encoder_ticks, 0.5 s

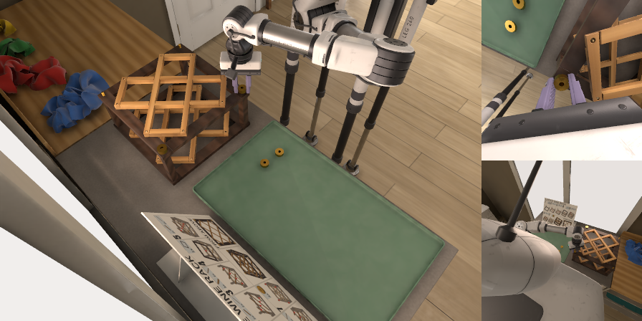R joints -69 106 72 142 66 88 -117, 519 -30 174, 0 0 -100, 68 -73 0, 25. Torso joints 686. Base. Camera 1024 527 934, -35 -41 -84, -72 70 -4
1259,3256,2869,3662,2801,3048,712,25,686,0,0,2048

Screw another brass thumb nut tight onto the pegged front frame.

1302,3143,2839,3661,2844,3157,1444,0,686,0,0,2048
